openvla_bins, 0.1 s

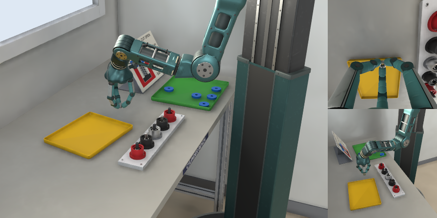R -157 -20 1564, -1 89 45, 42 41 -81, 10, tips 0 -12 152, 12 7 152, -11 7 152. Base. Camera 1576, 1 -90 -45

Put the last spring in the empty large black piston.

146 125 126 127 130 129 0 128 128 128 128 128 128 128 128 128 128 128 128
